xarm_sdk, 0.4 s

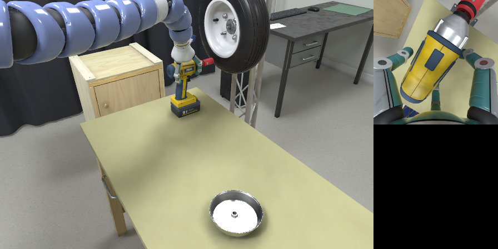R 927 160 195, 21 26 -94, 5 -97 -25, 90, tips 0 -58 146, 44 26 147, -43 25 147. Camera 363 -807 716, 41 71 -57, 85 -52 -2
arm.set_servo_cartesian([926.9, 159.8, 194.9, -165.0, -12.3, -0.1])
arm.set_gripper_position(537)
arm.move_thumb(0.0, -57.9, 146.4)
arm.move_index(44.1, 25.6, 146.9)
arm.move_middle(-43.1, 24.8, 146.8)

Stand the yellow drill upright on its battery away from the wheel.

arm.set_servo_cartesian([926.8, 159.8, 194.6, -165.0, -12.3, -0.1])
arm.set_gripper_position(484)
arm.move_thumb(0.0, -58.4, 146.4)
arm.move_index(38.0, 21.5, 146.9)
arm.move_middle(-36.9, 20.6, 146.8)
